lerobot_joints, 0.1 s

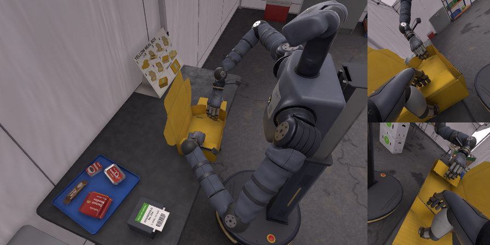R joints 79 71 -117 118 105 -33 -58, 347 -220 808, -3 1 -100, 8 100 1, 60, tips 15 9 124, 21 84 125, 4 84 125, -12 85 122, -28 87 109. L joints 24 35 -44 110 76 -66 -48, 391 45 824, 0 -19 -98, 3 98 -19, 61, tips 15 -8 124, 21 -84 126, 4 -84 125, -12 -86 121, -27 -88 109. Torso joints 699. Base. Camera 272 733 1759, 19 -65 -73, -97 -25 -3
{"right_j1.pos": 78.8, "right_j2.pos": 70.7, "right_j3.pos": -117.0, "right_j4.pos": 117.7, "right_j5.pos": 104.9, "right_j6.pos": -32.7, "right_j7.pos": -58.3, "right_grip.pos": 63, "right_thumb_x.pos": 14.9, "right_thumb_y.pos": 8.9, "right_thumb_z.pos": 124.1, "right_index_x.pos": 21.3, "right_index_y.pos": 84.4, "right_index_z.pos": 125.0, "right_middle_x.pos": 4.5, "right_middle_y.pos": 84.3, "right_middle_z.pos": 125.3, "right_ring_x.pos": -12.3, "right_ring_y.pos": 84.7, "right_ring_z.pos": 121.7, "right_little_x.pos": -27.5, "right_little_y.pos": 86.9, "right_little_z.pos": 109.0, "left_j1.pos": 23.9, "left_j2.pos": 35.4, "left_j3.pos": -44.1, "left_j4.pos": 110.4, "left_j5.pos": 76.1, "left_j6.pos": -65.8, "left_j7.pos": -47.9, "left_grip.pos": 64, "left_thumb_x.pos": 15.1, "left_thumb_y.pos": -7.7, "left_thumb_z.pos": 123.7, "left_index_x.pos": 20.8, "left_index_y.pos": -83.8, "left_index_z.pos": 125.6, "left_middle_x.pos": 3.8, "left_middle_y.pos": -84.2, "left_middle_z.pos": 125.1, "left_ring_x.pos": -12.2, "left_ring_y.pos": -85.9, "left_ring_z.pos": 121.4, "left_little_x.pos": -27.4, "left_little_y.pos": -87.6, "left_little_z.pos": 109.5, "t1.pos": 699.2, "forward.pos": 0.0, "left.pos": 0.0, "turn_left.pos": 0.0}

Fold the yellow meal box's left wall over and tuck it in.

{"right_j1.pos": 78.6, "right_j2.pos": 70.1, "right_j3.pos": -116.3, "right_j4.pos": 116.7, "right_j5.pos": 106.1, "right_j6.pos": -33.3, "right_j7.pos": -60.2, "right_grip.pos": 63, "right_thumb_x.pos": 15.5, "right_thumb_y.pos": 9.3, "right_thumb_z.pos": 124.0, "right_index_x.pos": 21.3, "right_index_y.pos": 84.3, "right_index_z.pos": 125.0, "right_middle_x.pos": 4.5, "right_middle_y.pos": 84.6, "right_middle_z.pos": 125.4, "right_ring_x.pos": -12.3, "right_ring_y.pos": 84.4, "right_ring_z.pos": 121.4, "right_little_x.pos": -27.5, "right_little_y.pos": 86.5, "right_little_z.pos": 109.3, "left_j1.pos": 23.9, "left_j2.pos": 35.4, "left_j3.pos": -44.4, "left_j4.pos": 110.0, "left_j5.pos": 75.8, "left_j6.pos": -66.1, "left_j7.pos": -47.9, "left_grip.pos": 49, "left_thumb_x.pos": 15.1, "left_thumb_y.pos": -9.3, "left_thumb_z.pos": 123.6, "left_index_x.pos": 20.7, "left_index_y.pos": -84.8, "left_index_z.pos": 125.8, "left_middle_x.pos": 3.8, "left_middle_y.pos": -78.1, "left_middle_z.pos": 125.2, "left_ring_x.pos": -12.1, "left_ring_y.pos": -85.8, "left_ring_z.pos": 121.4, "left_little_x.pos": -27.2, "left_little_y.pos": -87.3, "left_little_z.pos": 109.5, "t1.pos": 699.0, "forward.pos": 0.0, "left.pos": 0.0, "turn_left.pos": 0.0}
